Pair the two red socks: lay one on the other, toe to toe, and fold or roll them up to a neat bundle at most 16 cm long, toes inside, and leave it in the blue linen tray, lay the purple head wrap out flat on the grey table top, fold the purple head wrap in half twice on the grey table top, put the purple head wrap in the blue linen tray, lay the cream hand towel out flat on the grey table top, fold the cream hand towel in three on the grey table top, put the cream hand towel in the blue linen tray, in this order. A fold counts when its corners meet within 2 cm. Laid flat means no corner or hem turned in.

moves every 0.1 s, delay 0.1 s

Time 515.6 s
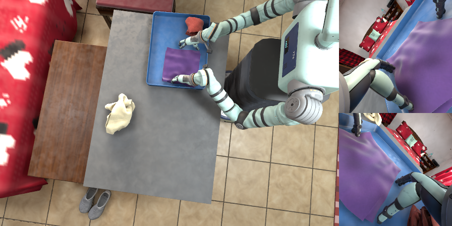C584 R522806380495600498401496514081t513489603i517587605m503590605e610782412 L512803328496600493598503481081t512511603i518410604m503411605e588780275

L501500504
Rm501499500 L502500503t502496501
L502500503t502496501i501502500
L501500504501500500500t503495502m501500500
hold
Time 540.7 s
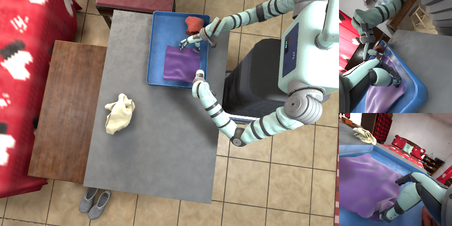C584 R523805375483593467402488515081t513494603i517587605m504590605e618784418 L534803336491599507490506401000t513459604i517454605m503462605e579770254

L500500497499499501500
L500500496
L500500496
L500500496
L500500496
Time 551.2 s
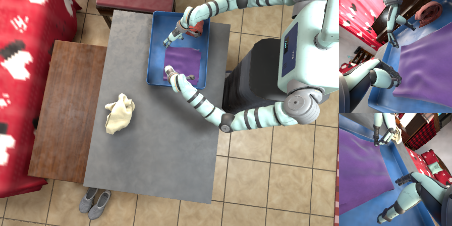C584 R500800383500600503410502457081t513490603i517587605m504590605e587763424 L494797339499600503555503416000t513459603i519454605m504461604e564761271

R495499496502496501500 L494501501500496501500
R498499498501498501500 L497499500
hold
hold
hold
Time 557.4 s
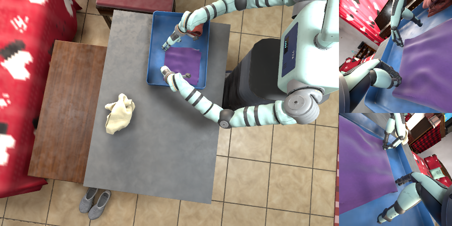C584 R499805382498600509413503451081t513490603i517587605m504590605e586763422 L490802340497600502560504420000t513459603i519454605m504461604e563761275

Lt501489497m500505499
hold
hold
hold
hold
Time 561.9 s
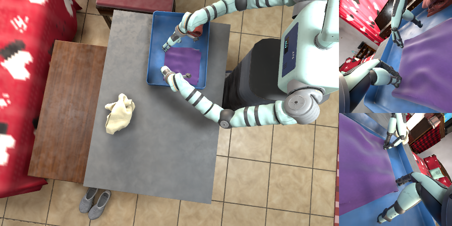C584 R499806382497600509413502451081t513490603i518589604m504590605e586764422 L490803340497600502560504420000t513457604i519454606m503463605e563761275

Ri500505497 L500500498
Ri500502499 L500501498
Ri501500500 L501501497
Ri500499500m500498500 L501500497
L500500497
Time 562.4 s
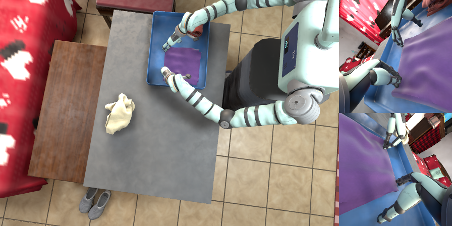C584 R499806382497600509413502451081t513490603i518589604m504590605e586764422 L490803339497600503560504420000t513457604i519454606m503463605e563761274

L500500497
L501500497
L501500497
L500500497
Ri500502499
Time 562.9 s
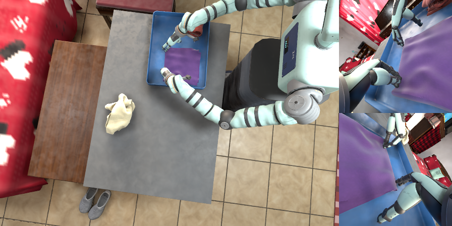C584 R499806382497600509413502451081t513490603i518588605m503590605e586764422 L490803338497600503560504420000t513457604i519454606m503463605e564761273

L501500498
hold
Ri501503499
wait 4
Rm501498501
hold
Ri499500499
hold
Ri499500500m500498501
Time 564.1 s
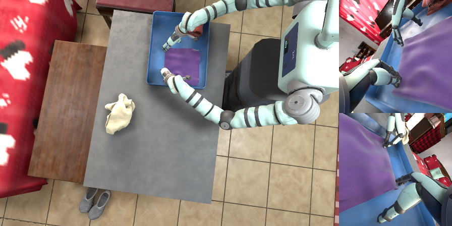C584 R499806382497600509413502451081t513490603i518590604m504590605e586764422 L490803338497600503560504420000t513457604i519454606m503463605e564761273

hold
Rm500498501
hold
hold
hold
Ri500499500
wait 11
Rm501497500
hold
hold
hold
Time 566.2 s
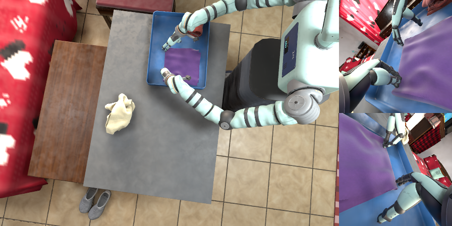C584 R499806382497600509413502451081t513490603i518589604m504590605e586764422 L490803338497600503560504420000t513457604i519454606m503463605e564761273

hold
Ri501500500
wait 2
Rm500497501
hold
Ri500499500
Ri500498500
Ri500497500
Ri500496501
Ri500495502m500497501
Ri499493502
Ri499493502
Ri499493502m500498501
Ri500493502
Ri500493502
Ri500493501
L501500499500500499500
Rm501500500 L501500498
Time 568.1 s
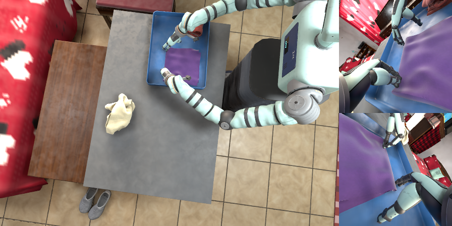C584 R499806381497600509413502451081t513490603i518583606m503588606e586764422 L490803338497600503560504420000t513457604i519453606m503463605e564761273

L500500498
R502501501m501501500 L500500497
Ri499494501 L500500496
R501501501m500501499 L500500496
Rm499501499 L501500497
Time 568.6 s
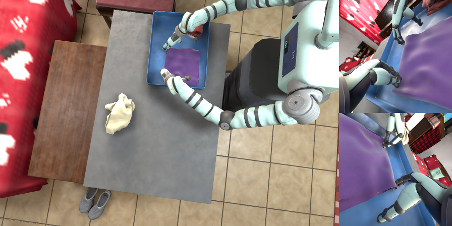C584 R499806381497600509413502451081t513490603i518581606m504588606e586764422 L490803337498600503560504420000t513457604i519453606m503463605e564761273

L501500498
hold
hold
Ri500494501
hold
hold
hold
L501500499
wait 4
Ri499495501
hold
hold
hold
Ri500496500
hold
Ri500497500
hold
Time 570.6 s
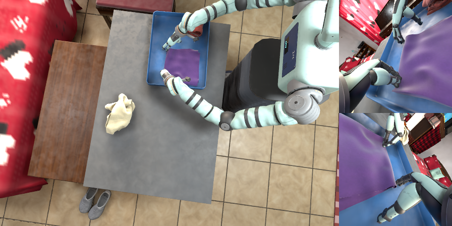C584 R499806381497600509413502450081t513490603i517580606m503589605e586764422 L490803336498600503560504420000t513457604i519453606m503463605e564761272

Ri499496501
hold
hold
Ri500495501
hold
Ri500496501
hold
hold
Ri500497500
hold
Ri499498500
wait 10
R497499501501500498500i500497500 L501496500
R493496501 L501491500499499500500
R491493500 L501486500
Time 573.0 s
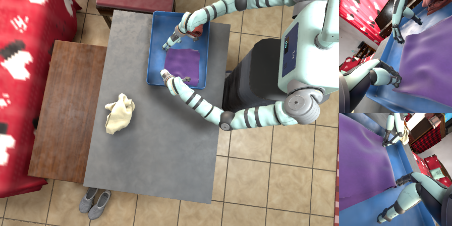C584 R498805382498600509413503450081t513490603i517579606m503589605e585763421 L490803336498600503560503420000t513456604i519453606m503463605e564761272

R491490500500500499500i500502500 L501482500
R495488502i500508499 L502480499
R500488504499501500500i501509499 L502480498501499499500
R502488506498501499500i501509498 L502480496502498498500
R503488508497501499500 L502481494502497498500t500507501i499501500m500495501
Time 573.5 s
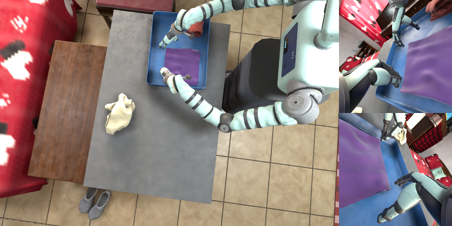C584 R494801383500600509413504451081t513490603i517584605m503589605e581759420 L490794336498600503562503421000t513456604i519453606m503463605e562759270

R503487509496502499500 L501482493502496497500
R503488509496502499500 L501484493503496497500t500506501
R503491507497502499500 L502488495503497497500t500497498i499506497m500499499
R503494505498501499500 L502492496501498498500t500494497i499507497m500501499
Lt500493497
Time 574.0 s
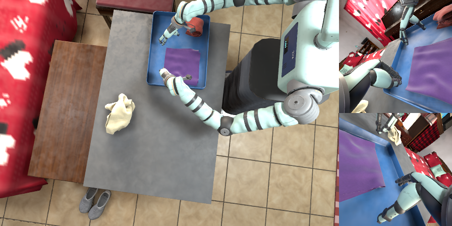C584 R495796387502600502412503453081t513490603i518587605m503589605e582758424 L490786332503600507567503426000t513460604i518454606m503460604e561757266

R501498500 Lt501493498i499507498
R501498500 L501498500t501493498
hold
Lt501495498i500506498
Lt501496498
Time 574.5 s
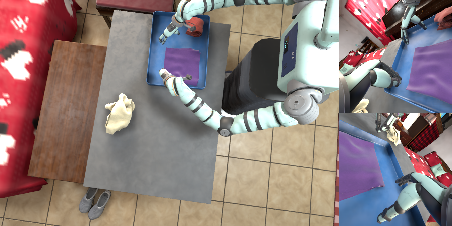C584 R496795387503600502412503453081t513490603i518588605m503589605e582758425 L490785332504600507567503426000t513459603i518454606m503461604e561756266

hold
hold
hold
Lt501495498
Lt501494498
hold
hold
Lt501495498
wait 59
R507497497498503501500 L507499499501497500500
R514496494497506502500 L513499499502493501500t500505501i499498500m500492502
R520496491496509504500 L520499499502489502500t499528504i500478503m498471505
R524495489495511505500 L525499498502487502500t499544502i502465501m498455503
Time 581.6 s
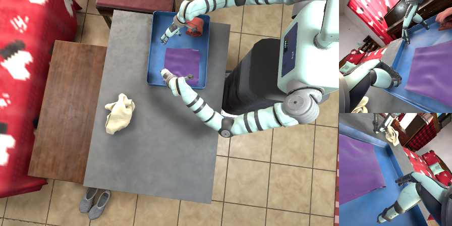C584 R498795386501600499410501457081t513490603i518588605m503589605e585761426 L493785332503600509571504430000t513459603i518454606m503460604e563759264

R525496488495511504500 L526500499502487502500t500546498i500463497m501463500
R525497488495511504500 L526501500502486503500i499475496
R524498488495512505500 L527503502502486503500m502488497
R524500487496512505500 L527504503502486503500
R523501487497512504500 L527506504501486503500t500502500
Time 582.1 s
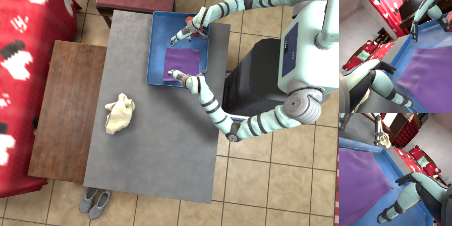C584 R511793380491599490403489479081t513490603i518588605m503589605e598771427 L507786331494599513587511451081t513508604i518413605m504415606e575769259

R522501487497512504500 L527508505501487504500t500501500
R521503488497511504500 L525510506501487504500
R519505489498509504500 L523512506501489503500
R514507491499506503500 L517515506501492502500
R509509493500504501500 L510517505500496501500
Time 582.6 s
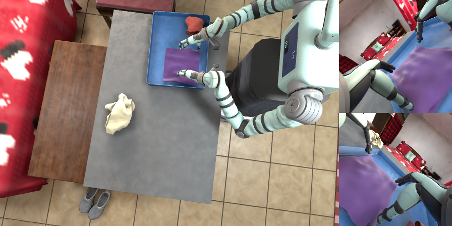C584 R522795373480597488402480501081t513490603i518588605m503589605e611781419 L520791334485598513595518475081t513511603i518411604m504411605e589779264

R504510497 L505515503
R501509499500500500500 L502510501
L501504500500500500500
R501500500
hold
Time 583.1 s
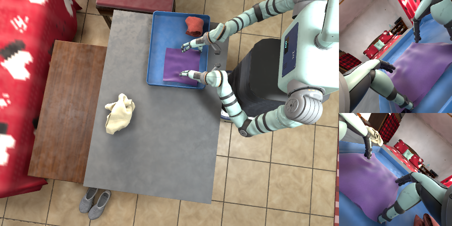C584 R524800371479597488402479504081t513490603i518588605m503589605e614783418 L523798335483598512596519478081t513511603i518411604m504411605e593782265

hold
R501498500
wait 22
R501500500 L501500501
R501502499 L500501502
R501504499 L500502502
R502505499 L501503502
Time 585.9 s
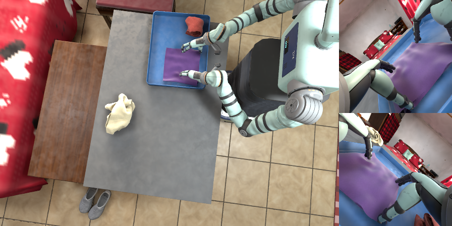C584 R525800371479597488402479504081t513490603i518588605m503589605e615783418 L523799336483598512596519478081t513511603i518411604m504411605e593782265

R502505499 L501504502
R501505499 L500503502
R501503500 L500502502
R501501500
hold
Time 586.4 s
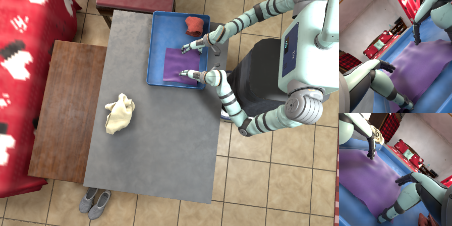C584 R525804371479597488402479504081t513490603i518588605m503589605e616783418 L522801337483598512596519478081t513511603i518411604m504411605e593782266

L501499500500500501500
hold
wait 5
Lt500499500
Rt500500499
hold
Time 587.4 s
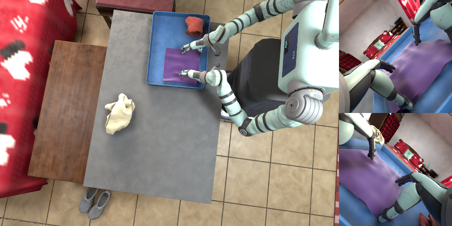C584 R525804371479597488402479504081t513490603i518588605m503589605e616783418 L523801337483598512596520478081t513511603i518411604m504411605e593782266

Lt501499500
R501499500t500500501
R501500500t500499501 L501499501500500500500t501499500
R501501499t500500501 Lt500498500
R500501500 L502499500
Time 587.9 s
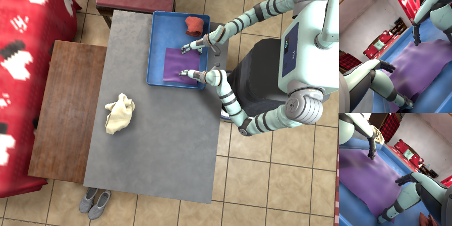C584 R525804371479597488402479504081t513489603i518588605m503589605e616783418 L523801337483598512596519478081t513509603i518411604m504411605e593782266

R500501500501500501500 Lt500498500
R501501500 Lt500497501
hold
L500499500
hold
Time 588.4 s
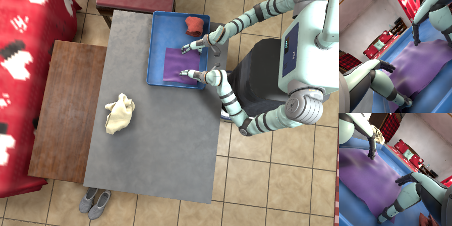C584 R525804371479597489402479504081t513489603i518588605m503589605e616783418 L523801337483598512596519478081t513507604i518411604m504411605e593782266

Lt501499500
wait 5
R500500501
R500500502 L500500500
R500499503
R500499504
R500500503499500500500t499501500 L500499500t499500500
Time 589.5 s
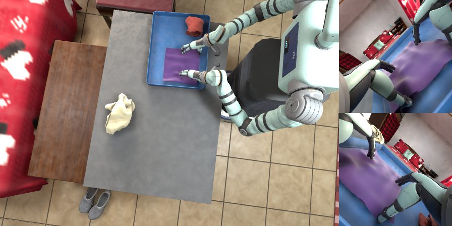C584 R525804372479597489402479504081t514489603i518588605m503589605e616783418 L523802337483598512596519478081t514506603i518411604m504411605e593782266

R500500503
R499499503
hold
R500499501t498501500
L500500499500500500500
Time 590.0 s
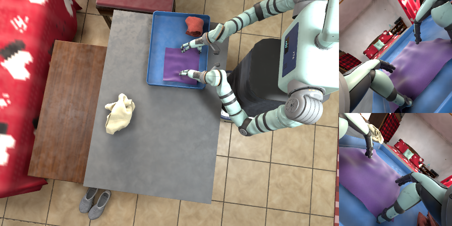C584 R524804373479597488402479504081t514489603i518588605m503589605e616783419 L523801337483598512596519478081t514507603i518411604m504411605e593782266

Rt498502500
Lt499499500
L501499500
hold
Rt499501500
Rt499502500
hold
Rt500503500
Rt500503501
Rt500504501
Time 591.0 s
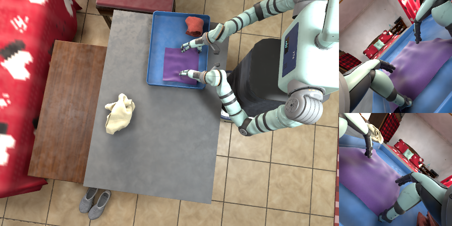C584 R524804373479597488402479504081t512492603i518588605m503589605e616783419 L523802337483598512596519478081t513506603i518411604m504411605e593782266

Rt500503501
Rt501502500
hold
hold
hold
hold
hold
hold
hold
hold
hold
hold
hold
Rt501500500
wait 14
R502494500
R503489501501500501500
R504486506t500498501
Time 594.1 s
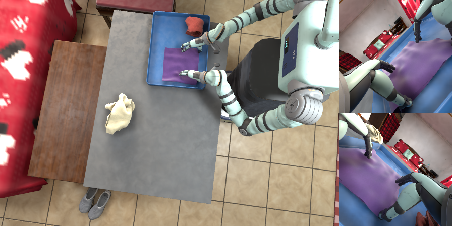C584 R524803373479597488402479504081t514494603i518588605m503589605e616783419 L523802337483598512596519478081t513506603i518411604m504411605e593782266

R505485511499500500500t499496501
R504487515498500500500
R503491517t499498499
R503495513499499500500t500499500
R502497508498499500500
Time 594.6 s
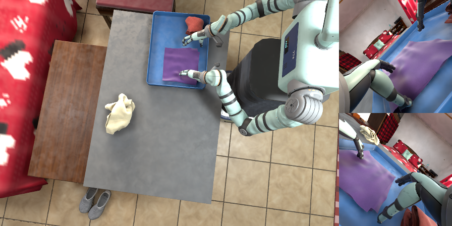C584 R526797380478597487402479504081t513490603i518588605m503589605e617782423 L523802337483598512596519478081t513506603i518411604m504411605e593782266

hold
R500498501
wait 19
Lt500499500
hold
hold
hold
hold
hold
hold
Lt501500500
hold
hold
hold
hold
hold
hold
hold
hold
hold
Lt499500500
hold
hold
hold
hold
hold
hold
hold
hold
Lt501500500
hold
hold
hold
hold
Lt499500500
hold
hold
hold
hold
hold
hold
hold
Lt501500500
hold
hold
hold
Lt499500500
hold
hold
R500499497
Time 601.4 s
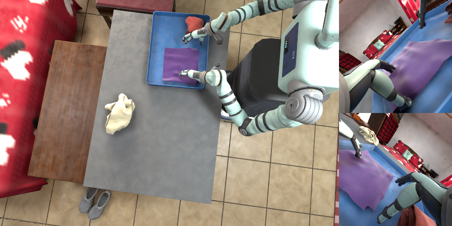C584 R526797382478596485402479504081t513490603i518588605m503589605e618781426 L523802337483598512596519478081t513506603i518411604m504411605e593782266

R499499494501501499500
R499499491
R498500488501500498500 Lt501500500
R498501487501500498500
R498502488502500498500
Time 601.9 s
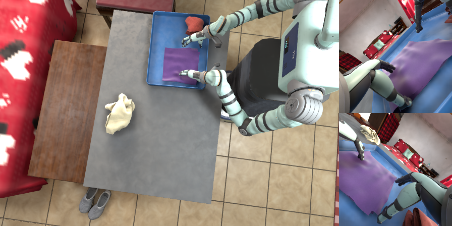C584 R525797378481597487402481504081t513490603i518588605m503589605e616782422 L523802337483598512596519478081t513506603i518411604m504411605e593782266

R497502489
R497504491501500499500
R499507494
R499509497500501499500
R500510499e499499503 Lt499500500
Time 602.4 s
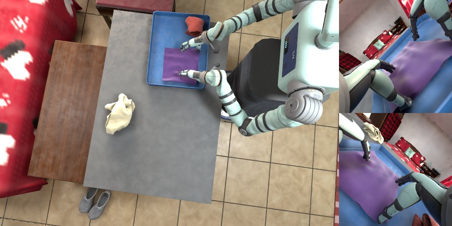C584 R524801373483598489401484504081t513490603i518588605m503589605e613782417 L523802337483598512596519478081t514506603i518411604m504411605e593782266

R500509500500500500500
R500506501
R501503500
R501501500
hold
hold
